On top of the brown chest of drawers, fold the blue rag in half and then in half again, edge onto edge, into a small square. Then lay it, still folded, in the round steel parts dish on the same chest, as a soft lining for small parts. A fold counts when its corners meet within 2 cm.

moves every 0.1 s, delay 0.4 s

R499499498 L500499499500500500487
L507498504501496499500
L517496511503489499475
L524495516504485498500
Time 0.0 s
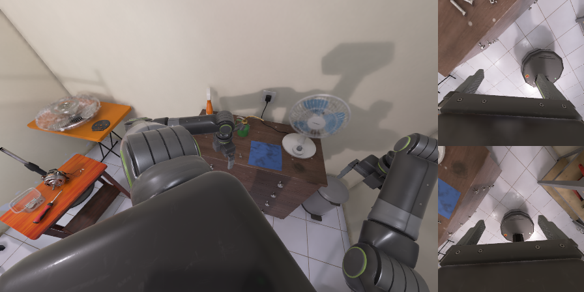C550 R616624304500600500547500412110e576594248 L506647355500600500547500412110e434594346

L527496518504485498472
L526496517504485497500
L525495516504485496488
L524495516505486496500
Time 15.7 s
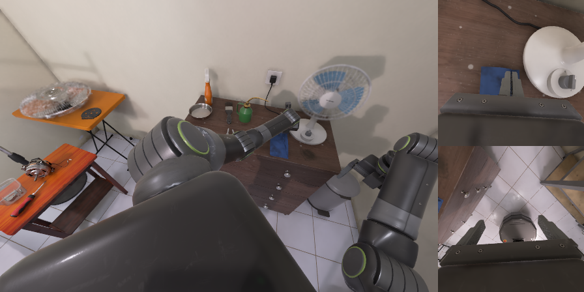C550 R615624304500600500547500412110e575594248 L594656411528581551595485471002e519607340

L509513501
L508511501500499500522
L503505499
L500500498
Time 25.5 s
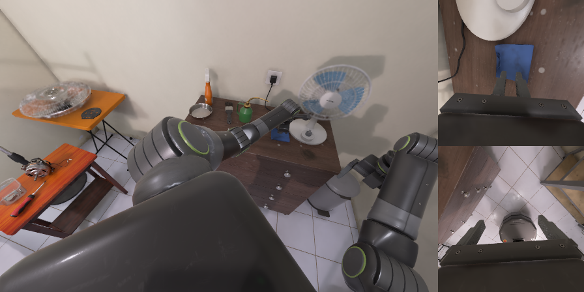C550 R615624304500600500547500412110e575594248 L586651404519592534478538410019e515606343

L508528505
L502516498
L496507486495500502500
L491505474489500505500
L490505469486499505500
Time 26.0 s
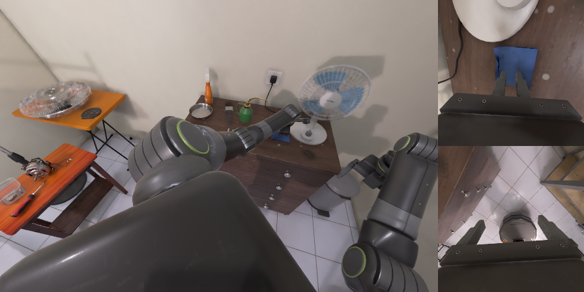C550 R615624304500600500547500412110e575594248 L589659407516590540479542412019e521604341

L490505468485499505500
L490505468485500505500
L490505468485500505500
L489505467485499506500
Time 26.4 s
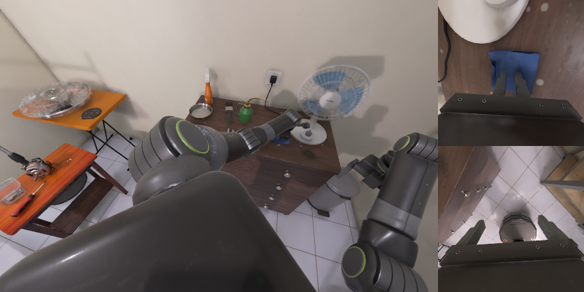C550 R615624304500600500547500412110e575594248 L589663403512593534478536409018e523604340

L490505469486496505500
L494504480491479502500
L496504492496460501500
L498503496499451501500
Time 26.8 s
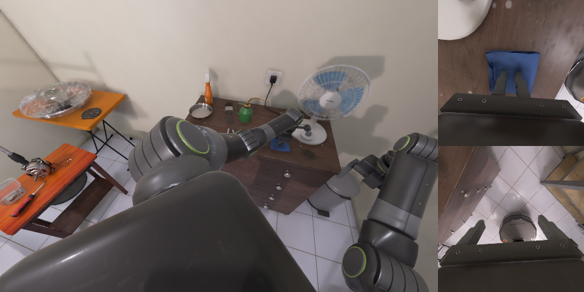C550 R615624304500600500547500412110e575594248 L585664390505599513477514404018e522605340

L498503497500449500500
L498503498500449500500
L498503498499450500500
L498503498499450500500
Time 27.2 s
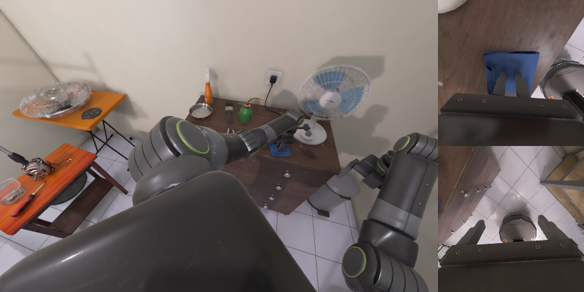C550 R615624304500600500547500412110e575594248 L583665382500600501508500400018e523605340

L498503498500449500500
L497503498500449501500
L497503498500449501500
L498503498500449500500
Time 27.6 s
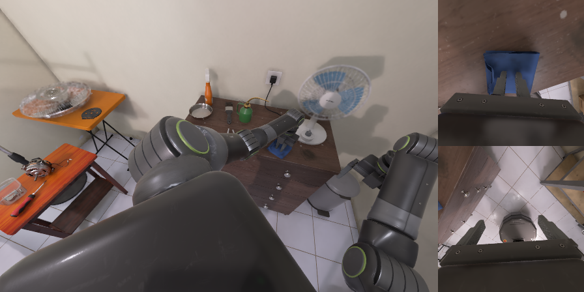C550 R615624305500600500547500412110e575594249 L583665382500600500575500434018e523605340

L498503498500450500500
L497503498500450500500
L497503498500449500500
L498503498499449500500
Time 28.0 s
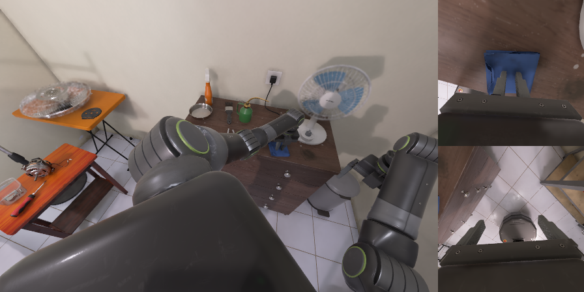C550 R615624305500600500547500412110e575594249 L583665382500600500600500506018e523605340

L498503496499453500500
L495503488500471500500
L491503478500490501500
L490503473
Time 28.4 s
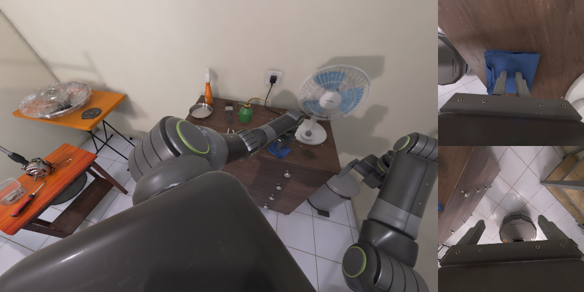C550 R615624305500600500547500412110e575594249 L583665382500600500568500574018e523605340

L491501473500500499504
L492490482503504495500
L492478491506508491508
L491477494507510489500
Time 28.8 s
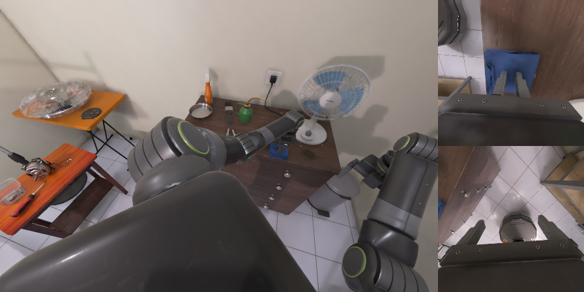C550 R615624304500600500547500412110e575594248 L582665378500600500529500596018e519609337

L490483493508510489511
L490487493509510490500
L489490492509510490504
L489492492509510489500
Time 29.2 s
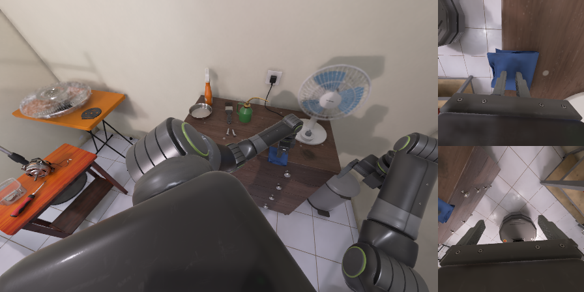C550 R615624304500600500547500412110e575594248 L578660370508600505534492594019e509617333

L490493493509510489503
L490494494510509490500
L491495493511509490503
L491497494511509490500
